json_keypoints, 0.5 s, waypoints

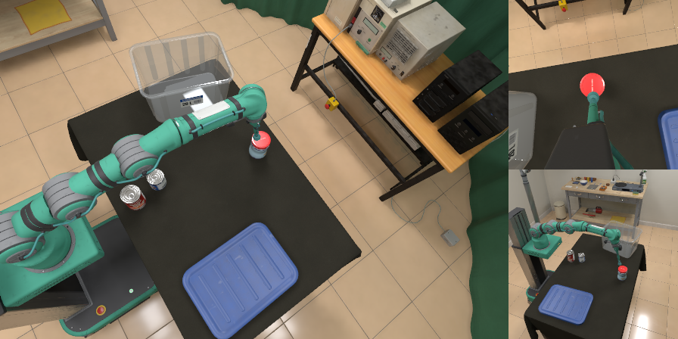R 892 -22 179, 22 0 -98, 0 -100 0, 40. Camera 435 -426 1259, 31 25 -92, 82 -56 13
{"arm": {"points": [866.0, -22.0, 296.1, 892.1, 7.5, 178.8, 892.1, -52.5, 179.1]}}

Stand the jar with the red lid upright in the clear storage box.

{"arm": {"points": [877.7, -23.0, 250.5, 903.8, -13.4, 133.3, 903.9, -33.4, 133.4]}}
